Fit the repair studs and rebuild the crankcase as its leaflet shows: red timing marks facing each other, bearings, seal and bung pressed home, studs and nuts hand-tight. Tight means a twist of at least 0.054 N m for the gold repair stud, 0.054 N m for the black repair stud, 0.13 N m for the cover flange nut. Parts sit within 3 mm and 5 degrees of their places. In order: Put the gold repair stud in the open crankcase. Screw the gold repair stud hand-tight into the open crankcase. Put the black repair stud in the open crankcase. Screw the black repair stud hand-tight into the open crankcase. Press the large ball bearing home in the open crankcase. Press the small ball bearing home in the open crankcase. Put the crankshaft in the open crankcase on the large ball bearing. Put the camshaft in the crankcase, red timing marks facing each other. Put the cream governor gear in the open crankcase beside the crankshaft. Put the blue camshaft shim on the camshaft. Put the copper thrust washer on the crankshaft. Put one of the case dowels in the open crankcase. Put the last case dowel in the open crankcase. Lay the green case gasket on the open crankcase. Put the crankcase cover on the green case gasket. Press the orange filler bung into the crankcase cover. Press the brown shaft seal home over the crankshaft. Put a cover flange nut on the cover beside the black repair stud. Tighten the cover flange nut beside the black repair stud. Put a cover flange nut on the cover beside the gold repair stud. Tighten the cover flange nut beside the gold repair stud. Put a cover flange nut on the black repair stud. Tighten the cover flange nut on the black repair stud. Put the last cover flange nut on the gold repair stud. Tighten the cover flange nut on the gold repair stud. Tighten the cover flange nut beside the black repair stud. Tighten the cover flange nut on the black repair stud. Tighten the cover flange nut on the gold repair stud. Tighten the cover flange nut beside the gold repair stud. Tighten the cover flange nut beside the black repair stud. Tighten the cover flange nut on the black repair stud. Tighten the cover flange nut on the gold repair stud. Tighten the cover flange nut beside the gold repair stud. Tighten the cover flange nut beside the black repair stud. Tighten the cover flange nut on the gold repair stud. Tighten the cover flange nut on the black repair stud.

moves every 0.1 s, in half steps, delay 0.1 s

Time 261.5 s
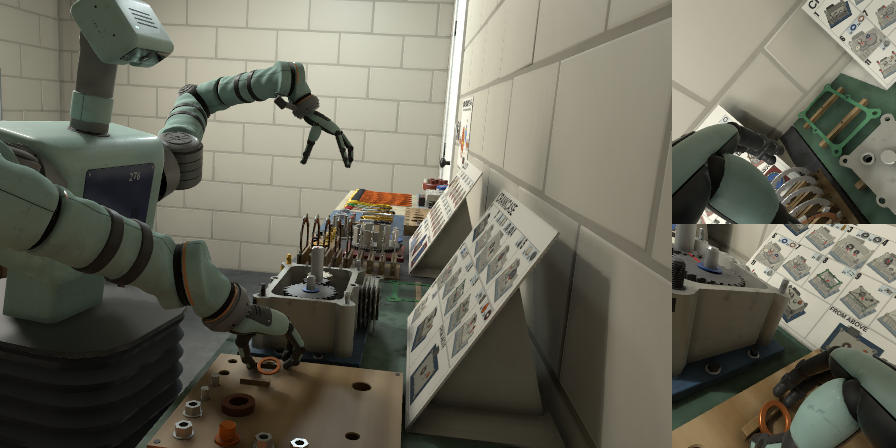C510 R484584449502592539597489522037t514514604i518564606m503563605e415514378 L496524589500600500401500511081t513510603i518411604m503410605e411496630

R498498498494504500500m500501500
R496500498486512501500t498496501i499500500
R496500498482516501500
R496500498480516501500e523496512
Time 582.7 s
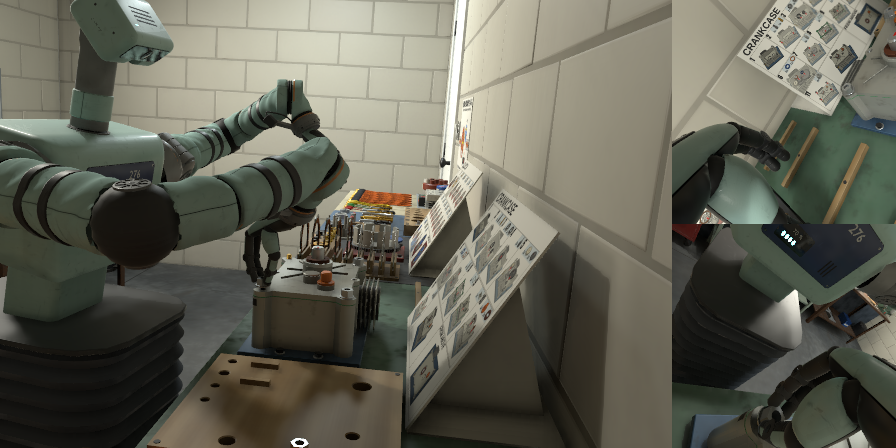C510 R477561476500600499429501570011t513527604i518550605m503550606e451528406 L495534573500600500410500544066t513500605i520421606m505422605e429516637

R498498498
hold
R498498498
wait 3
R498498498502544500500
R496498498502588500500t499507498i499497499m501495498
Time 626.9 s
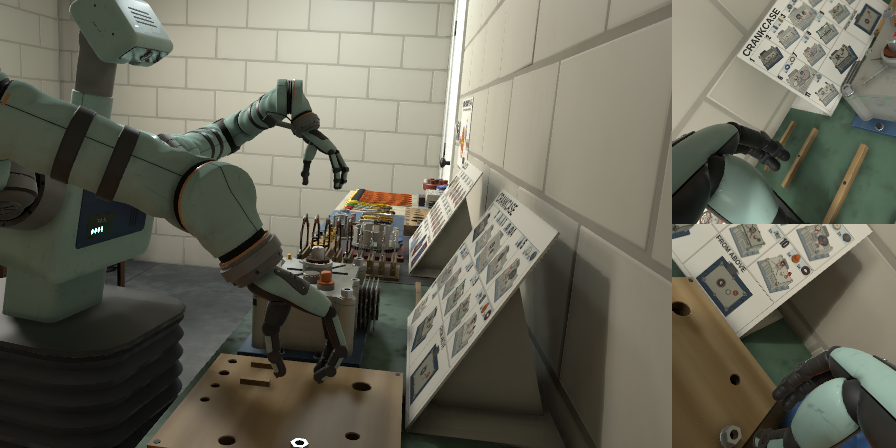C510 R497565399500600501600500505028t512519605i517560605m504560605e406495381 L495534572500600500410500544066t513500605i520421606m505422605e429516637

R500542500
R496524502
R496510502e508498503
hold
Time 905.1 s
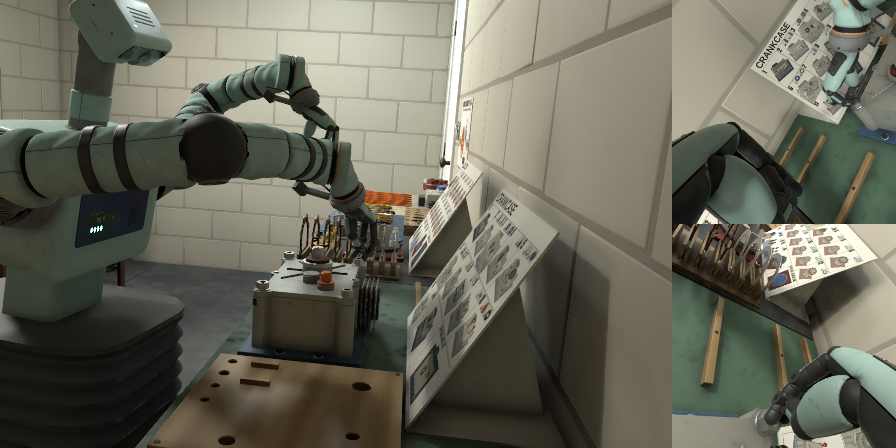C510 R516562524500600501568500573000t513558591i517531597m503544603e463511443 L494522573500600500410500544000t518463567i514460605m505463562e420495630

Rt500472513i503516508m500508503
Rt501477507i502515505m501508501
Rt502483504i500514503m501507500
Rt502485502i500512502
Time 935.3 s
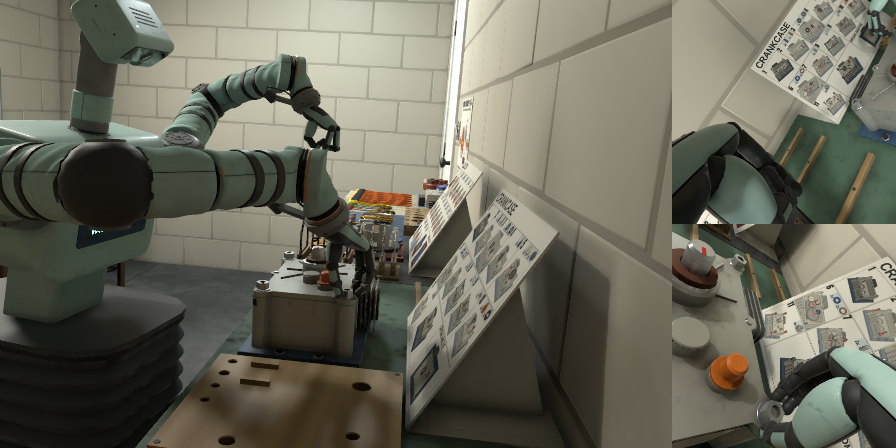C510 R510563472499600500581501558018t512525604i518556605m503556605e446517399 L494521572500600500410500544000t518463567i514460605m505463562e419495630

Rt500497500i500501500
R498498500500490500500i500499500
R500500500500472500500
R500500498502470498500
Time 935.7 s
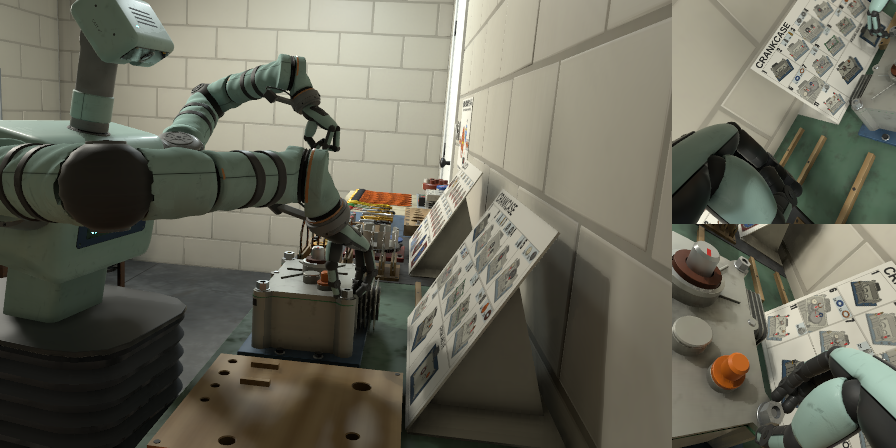C510 R510563472499600500575501566023t513522604i518557605m503557605e446519400 L494521572500600500410500544000t518463567i514460605m505463562e419495630

R498498498502484498500
hold
hold
R494496500500460502500m500499500
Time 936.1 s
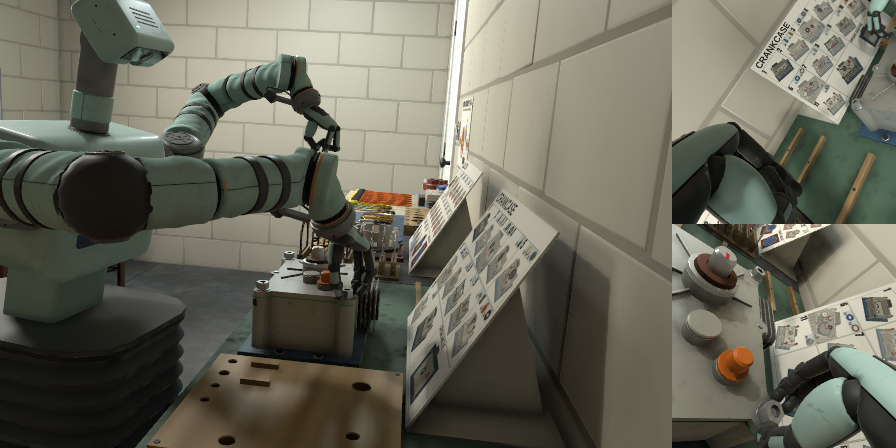C510 R510563472500600500570500571023t512522604i518557605m503557605e446520399 L494521572500600500410500544000t518463567i514460605m505463562e419495630

R492494503500428500500
R496494502502448498500
R498498500500482500500
hold
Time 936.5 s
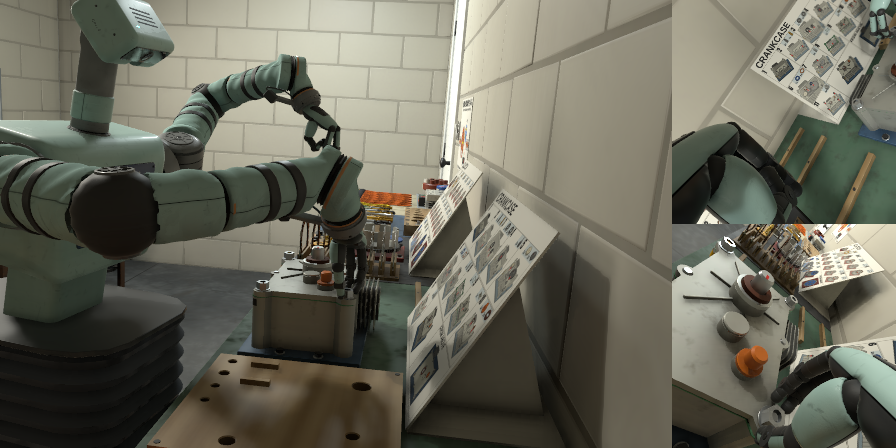C510 R509563473500600501541500591022t512522604i518557605m503556605e448525401 L495521572500600500410500544000t518463567i514460605m505463562e419495630

R496496498500500500500
hold
hold
hold
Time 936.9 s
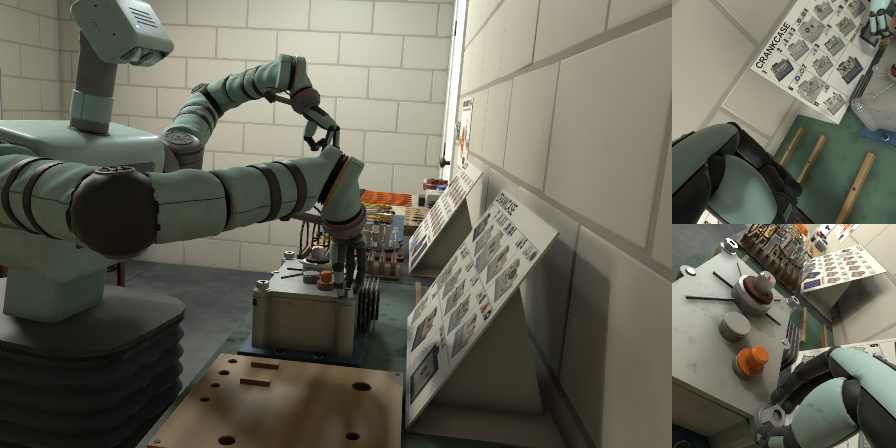C510 R509563472499600500541500591022t512522604i518557605m503556605e448525401 L494521572500600500410500544000t518463567i514460605m505463562e419495630

hold
R498498500500502500500t500505500i500495500m500496500
R498498500500510500500
R498498500500540500500t500505500i500495500m500496500
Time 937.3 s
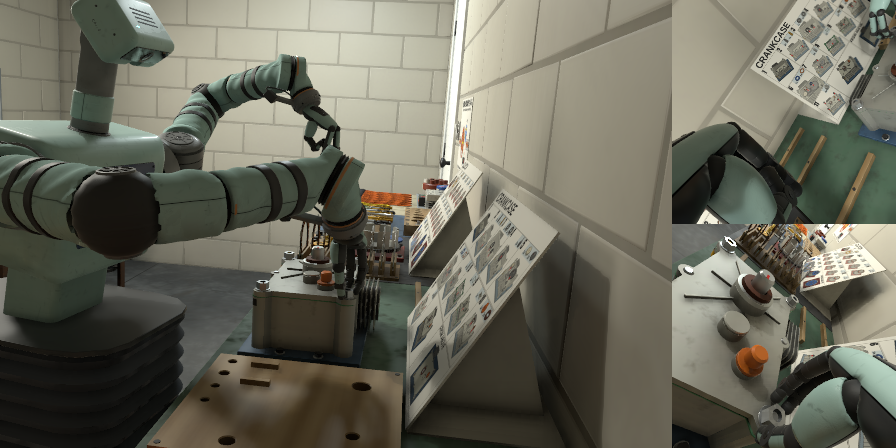C510 R509563473499600500542500591019t512524605i518555605m503555605e448525401 L494521572500600500410500544000t518463567i514460605m505463562e419495630

R500496500500570500500i500495500m500495500
R498496500500584500500t501500500i500495500
R498496500500584498500t501500500i500501500m500496500
R498496500500552498500t503517494i499491496m500496498
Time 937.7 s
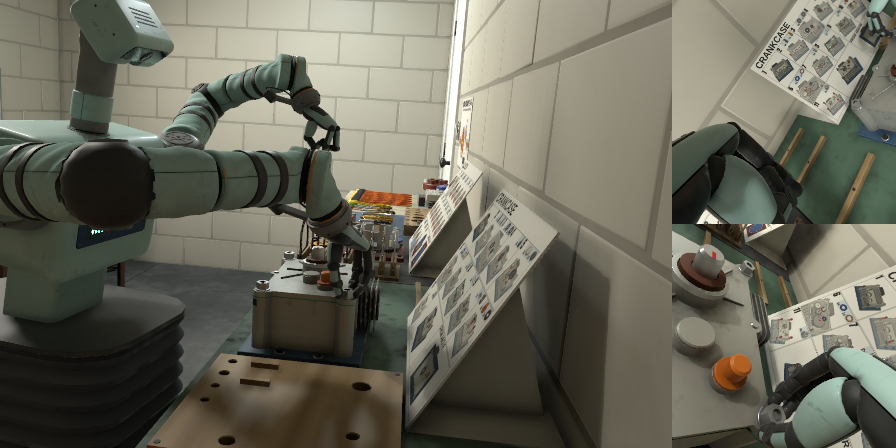C510 R510563473499600500582501557014t512524605i518551606m503551606e446517400 L494521572500600500410500544000t518463567i514460605m505463562e419495630

R498496498500518498500t504532485i499482491m501491495
Rt505536481i499478489m501489493
R500496496500500500500t503531485i498483492m501489494
R500496498t503533483i496483491m501487493
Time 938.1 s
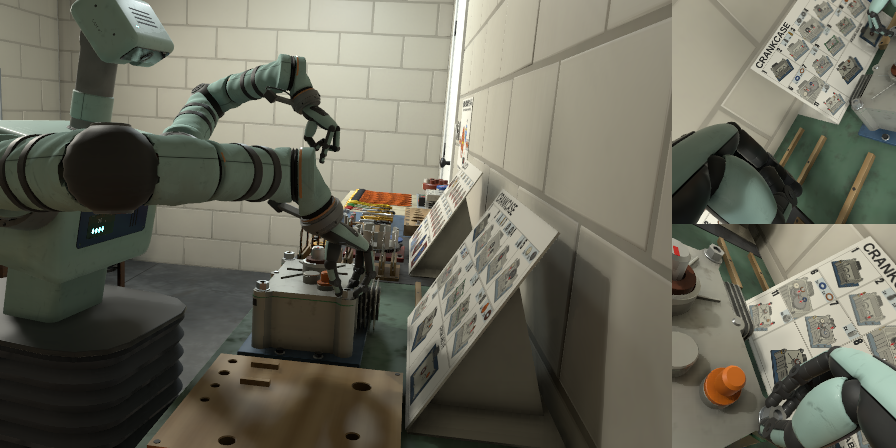C510 R510563473500600501590500543009t514528604i519547604m503551605e447514401 L494521572500600500410500544000t518463567i514460605m505463562e419495630

Rt502527488i497486494m500489495
Rt500510497i497495498m500496498
Rt500499500i499501500m500501500
Ri501502500
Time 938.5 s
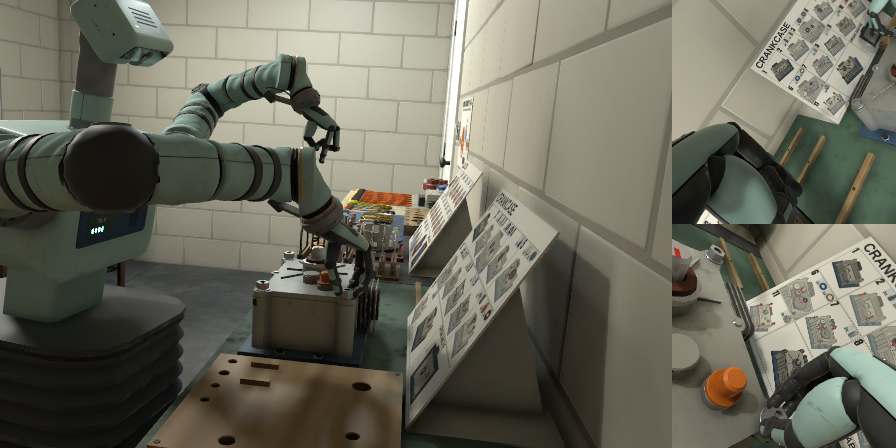C510 R509563473500600501590500543009t513527604i518547604m503551605e447514401 L494521573500600500410500544000t518463567i514460605m505463562e419495630

Rt501499499i501502500m500503500
R500496496t500499499i500503500m500503500
Rt499496500i500505500m500505500
Rt499496500i500507500
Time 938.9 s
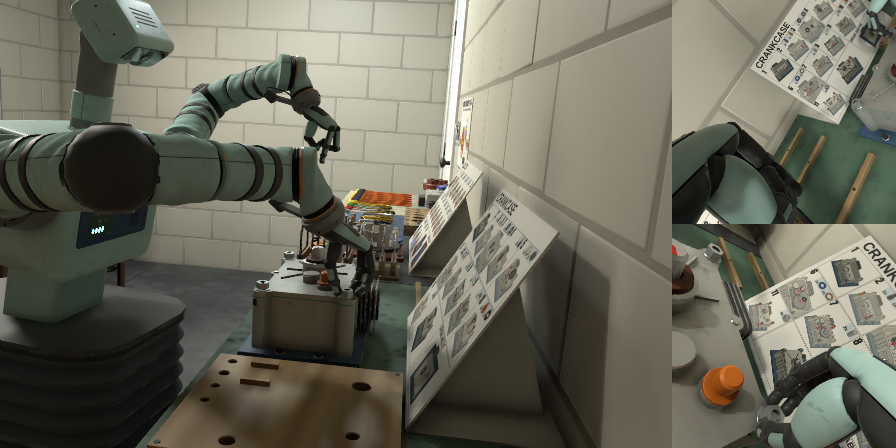C510 R510563473500600501590500543016t514524604i520551604m504554605e447514401 L494521572500600500410500544000t518463567i514460605m505463562e419495630

R496496498500494500500t498497500i499505501m500502500
R494496498500468500500t499500500
R494498498500442500500
R496498496500430500500i499500500
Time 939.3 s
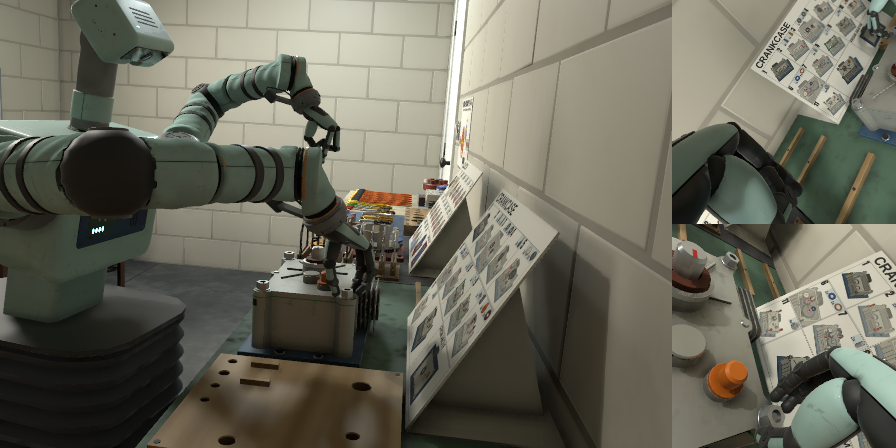C510 R509563473499600500582500558023t513521604i519556605m504557605e446515400 L494521573500600500410500544000t518463567i514460605m505463562e419495630

R498498498502432500500
R498498500502458500500
R498498498500486500500
R496496498
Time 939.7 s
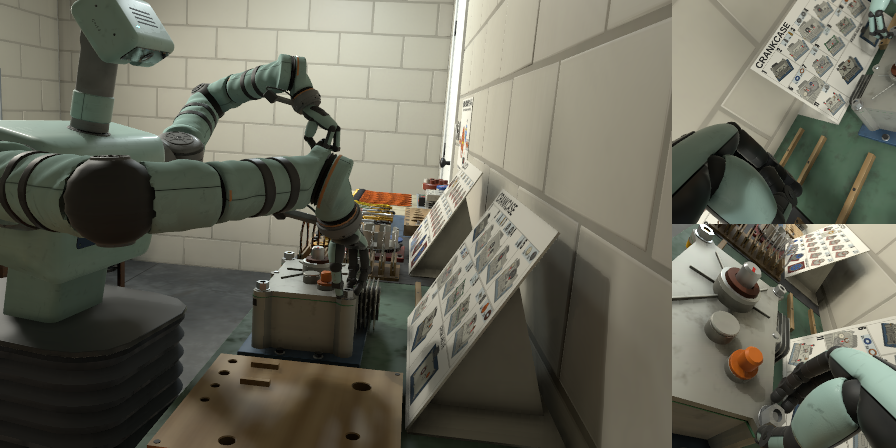C510 R509563473499600501553500585022t513522604i518556605m504557605e447521400 L495521572500600500410500544000t518463567i514460605m505463562e419495630

hold
R498496498500496500500
R498498498500470500500
R498500498500448500500
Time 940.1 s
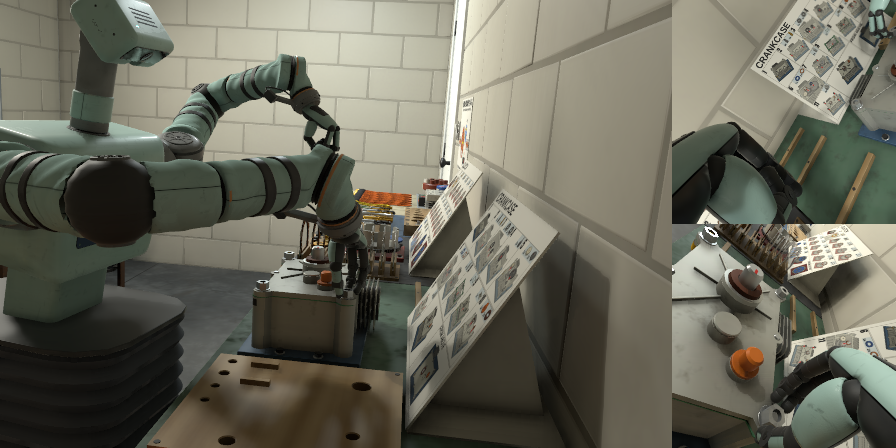C510 R509563472499600500549500587022t513522604i518556605m504557605e447522400 L494521572500600500410500544000t518463567i514460605m505463562e419495630

R498498498500462500500
hold
hold
hold
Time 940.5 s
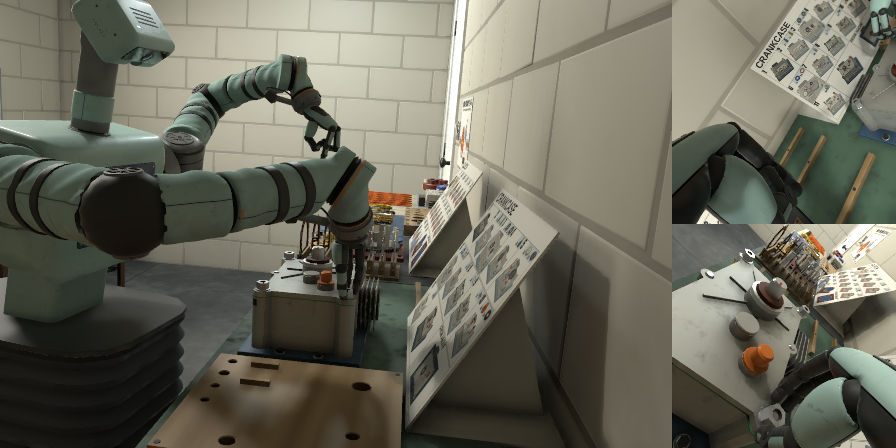C510 R509563472499600500529500596022t513522604i518556605m504557605e449525403 L495521572500600500410500544000t518463567i514460605m505463562e419495630

Rt500504500i500496500m500495500
R498496498500508500500
R498494500500528500500i500496500m500495500
R496496500500548500500t500503500i500495500m500495500
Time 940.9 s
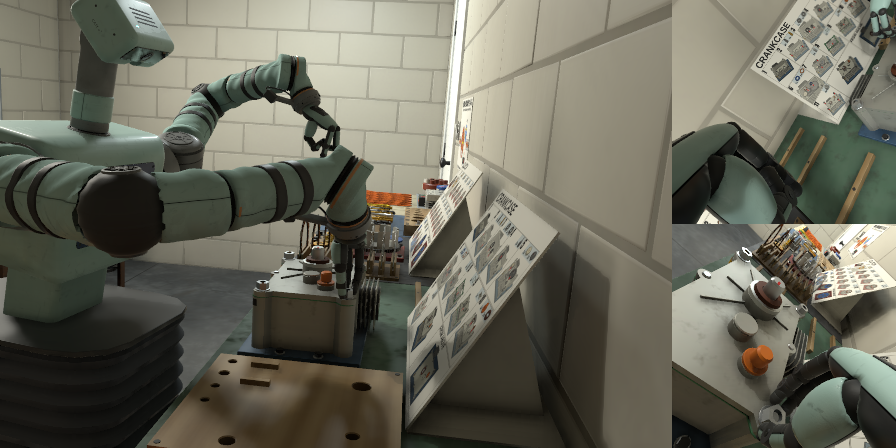C510 R509563472499600500534501594016t513525604i518553605m504553605e449525403 L494521572500600500410500544000t518463567i514460605m505463562e419495630

R496496498500558498500t500501500i499500500m500499500
R496496498500556498500t501514496i499491497m500495498
R496496498502534500500t504528488i499482492m500490495
R498496498502512500500t506537478i499475486m501486492
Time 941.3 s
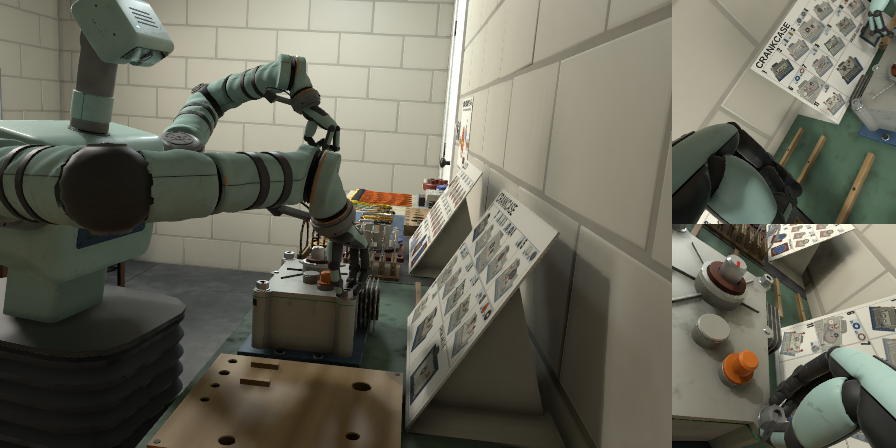C510 R509563473499600500568500574012t512527604i517551605m503552606e446518400 L494521572500600500410500544000t518463567i514460605m505463562e419495630

Rt506533481i499478488m501487493
Rt505528487i498481492m501489495
Rt506526488i498482492
hold
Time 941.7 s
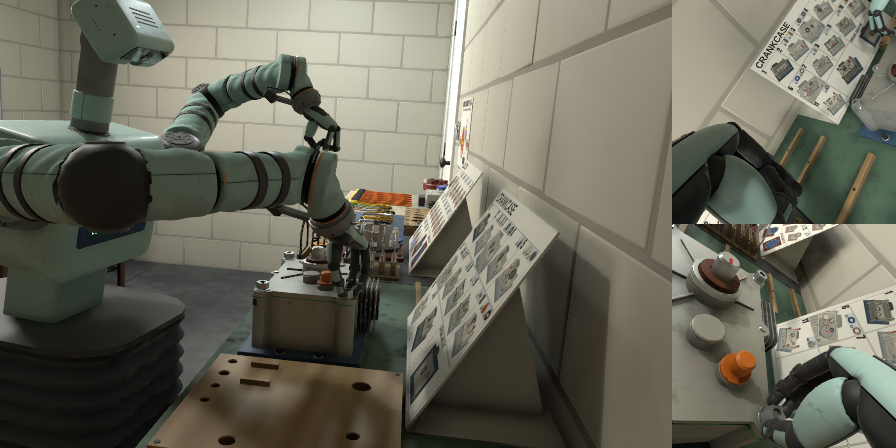C510 R509563472499600501570500572009t511528604i520550605m504551605e446518399 L495521572500600500410500544000t518463567i514460605m505463562e419495630

Rt503514495i498491497m500495498
Rt500501500i503498500m501500500
Rt500500499i504500500m500501500
Rt500499500i501501500m500502500
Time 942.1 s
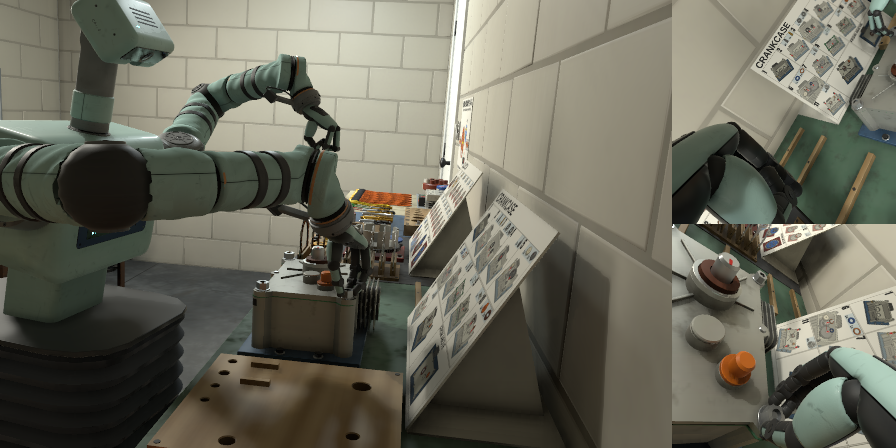C510 R509563472499600501569500572012t511527604i518552605m504552605e446518399 L494521572500600500410500544000t518463567i514460605m505463562e419495630

R496496500t500499499i501502499m500502499
Rt500498500i501502500m500503500
Rt501495500i500505500m500505500
Ri499504500
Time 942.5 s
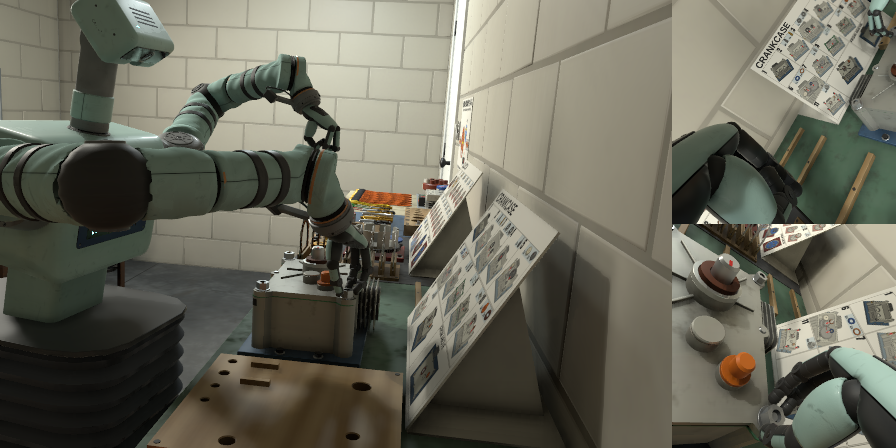C510 R509562473499600501569500572017t511525604i520554605m504554605e446518399 L494521572500600500410500544000t518463567i514460605m505463562e419495630

R498498498500496500500t501498501i498502500m500501500
R498500498500490500500
R500500498500490500500
hold
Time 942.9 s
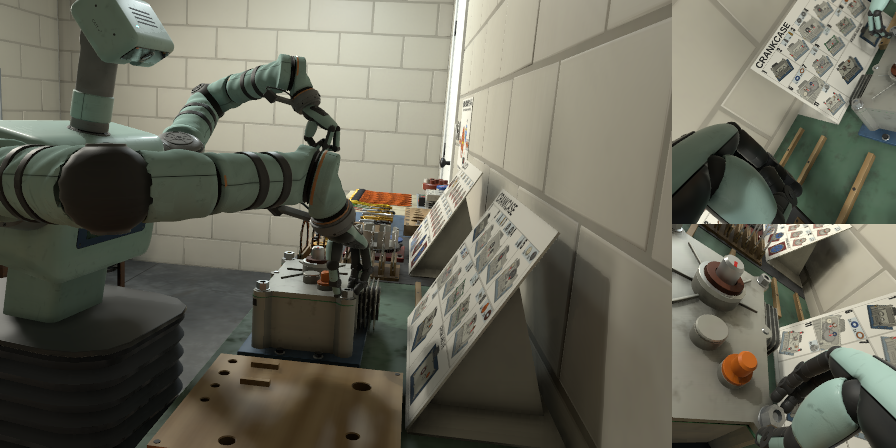C510 R509563473499600501566500575022t512522604i518557605m504557605e446518399 L494521572500600500410500544000t518463567i514460605m505463562e419495630

R498498498t501500500
hold
hold
R494496498500462500500m500501500
R492496501500432500500
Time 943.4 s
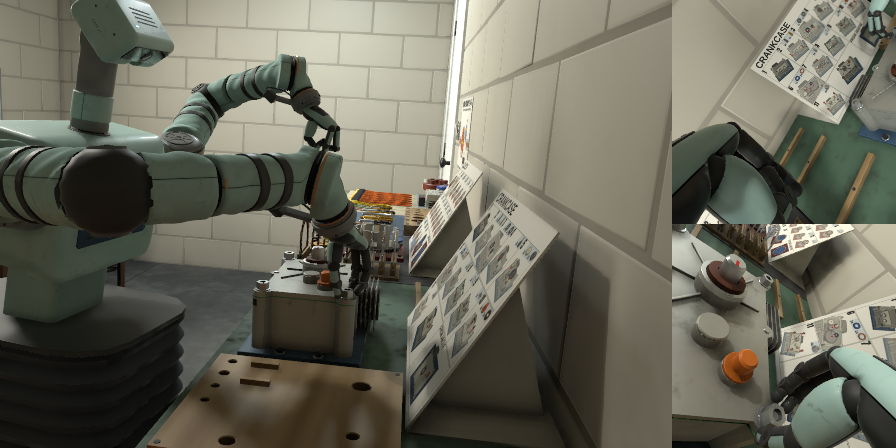C510 R509563472499600500562501578022t513522605i518557605m504556605e446519400 L494521572500600500410500544000t518463567i514460605m505463562e419495630

R494498500500452498500i500501500
R498498500500482498500
hold
hold
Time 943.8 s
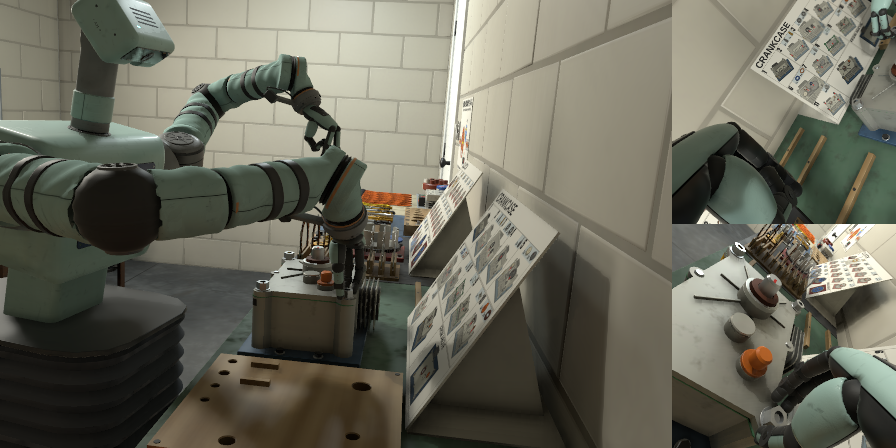C510 R509563473500600500536500593023t513522605i518557605m504557605e448524402 L495521572500600500410500544000t518463567i514460605m505463562e419495630

R496496498500502500500t500503500i500498500m500497500
R496498498500504500500t500505500i500496500m500495500
R496498500500508500500t500505500
R496498500500508500500t500505500i500496500m500495500
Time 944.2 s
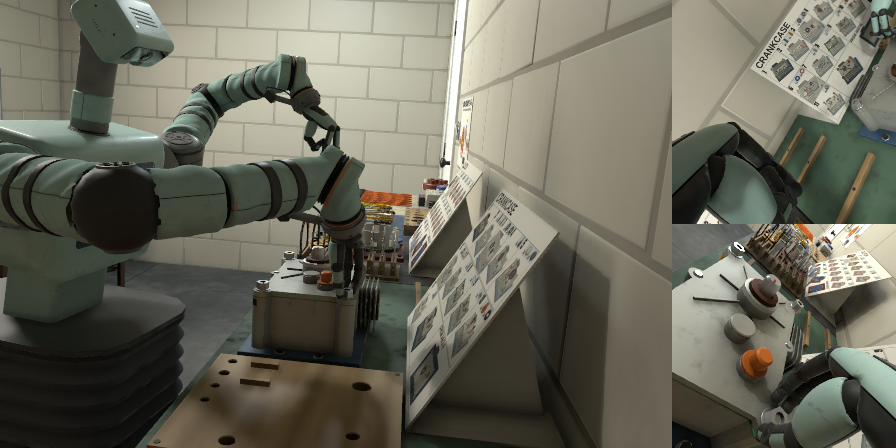C510 R509563473500600500538500592017t513525605i518555605m504554605e448523402 L494521572500600500410500544000t518463567i514460605m505463562e419495630

R498498498500504500500t500500499i500496500m500495500
Rm499500500
Ri500496500
Ri500496500
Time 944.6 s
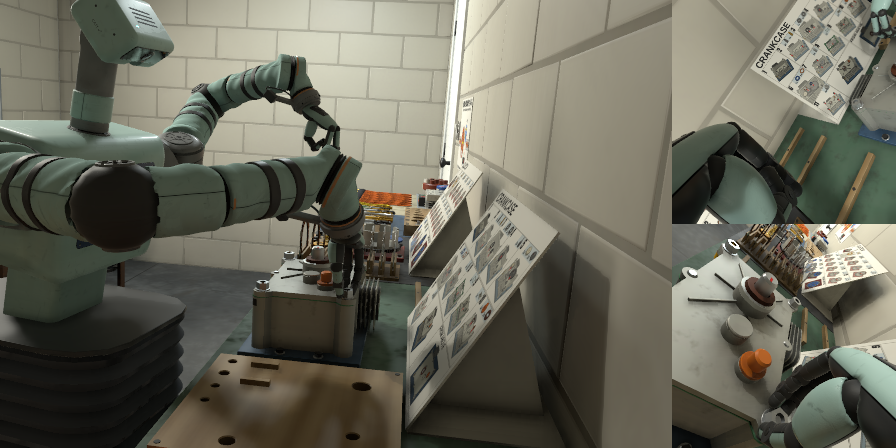C510 R509563473499600500541500591014t513525604i518551605m503553606e448523401 L494521573500600500410500544000t518463567i514460605m505463562e419495630

Rt500499500i500496500
R496496498i500495500
R496494498t500496501i500511500m501505500
R498492498i500513499m501506499
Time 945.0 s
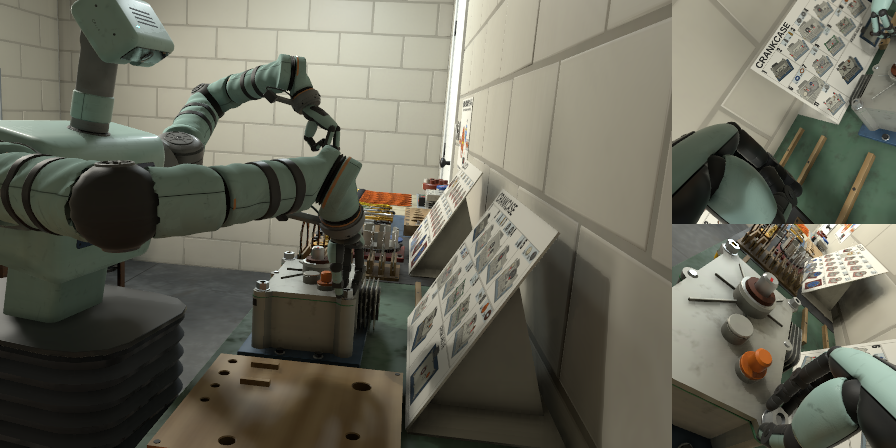C510 R508563473499600500541500591014t513524604i518547606m503554606e448523401 L494521572500600500410500544000t518463567i514460605m505463562e419495630

R498492498i499513499m501505499
Rt500499500i500504500m500501500
hold
Ri500498501
Ri500498500
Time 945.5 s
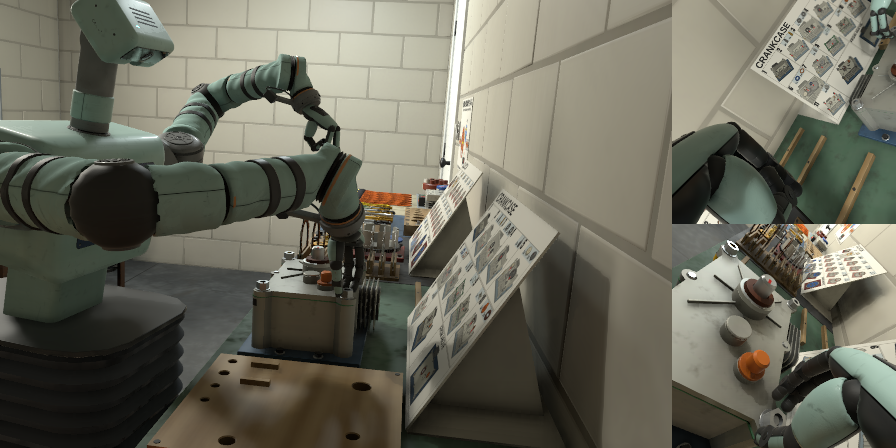C510 R508562473499600500541500591025t513521605i518559605m504558605e448523401 L494521572500600500410500544000t518463567i514460605m505463562e419495630

R500498498t500501500i500498500m500499500
R502500496500496500500
R502500496500492500500
R500502498500490500500
hold
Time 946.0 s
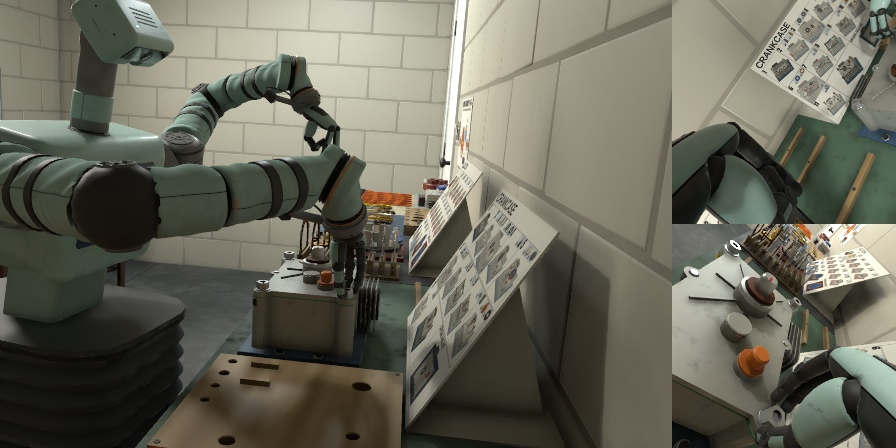C510 R509563472499600500538501592022t513522604i518557605m504557605e448523402 L494521572500600500410500544000t518463567i514460605m505463562e419495630

R498498500500498500500
hold
hold
hold
